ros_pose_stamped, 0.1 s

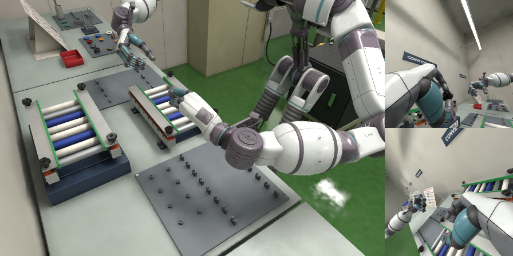R 683 -121 245, -41 80 -43, 89 45 -3, 40, tips 21 28 153, 33 88 155, 9 88 154. L 719 192 247, 3 -91 -42, -52 34 -78, 14, tips 24 -34 133, 26 -81 135, 9 -56 78. Base. Camera 1034 774 723, -40 -64 -66, -85 53 0
right_pose: {position: {x: 0.6828, y: -0.1215, z: 0.2453}, orientation: {x: -0.452, y: -0.715, z: -0.270, w: 0.460}}
right_gripper: {position: 0.0402}
right_thumb: {thumb_x: 0.0210, thumb_y: 0.0275, thumb_z: 0.1531}
right_index: {index_x: 0.0335, index_y: 0.0879, index_z: 0.1547}
right_middle: {middle_x: 0.0089, middle_y: 0.0884, middle_z: 0.1544}
left_pose: {position: {x: 0.7188, y: 0.1923, z: 0.2474}, orientation: {x: 0.235, y: -0.808, z: 0.523, w: 0.135}}
left_gripper: {position: 0.0139}
left_thumb: {thumb_x: 0.0244, thumb_y: -0.0341, thumb_z: 0.1329}
left_index: {index_x: 0.0258, index_y: -0.0809, index_z: 0.1353}
left_middle: {middle_x: 0.0086, middle_y: -0.0560, middle_z: 0.0783}
base: {forward: 0.0000, left: 0.0000, turn_left: 0.000}

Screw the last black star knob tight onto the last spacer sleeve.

right_pose: {position: {x: 0.6831, y: -0.0869, z: 0.2586}, orientation: {x: -0.492, y: -0.650, z: -0.297, w: 0.497}}
right_gripper: {position: 0.0400}
right_thumb: {thumb_x: 0.0210, thumb_y: 0.0273, thumb_z: 0.1531}
right_index: {index_x: 0.0336, index_y: 0.0872, index_z: 0.1546}
right_middle: {middle_x: 0.0089, middle_y: 0.0882, middle_z: 0.1542}
left_pose: {position: {x: 0.7073, y: 0.1523, z: 0.2721}, orientation: {x: 0.216, y: -0.762, z: 0.590, w: 0.156}}
left_gripper: {position: 0.0000}
left_thumb: {thumb_x: 0.0247, thumb_y: -0.0374, thumb_z: 0.1313}
left_index: {index_x: 0.0268, index_y: -0.0751, index_z: 0.1332}
left_middle: {middle_x: 0.0086, middle_y: -0.0560, middle_z: 0.0782}
base: {forward: 0.0001, left: 0.0001, turn_left: 0.000}
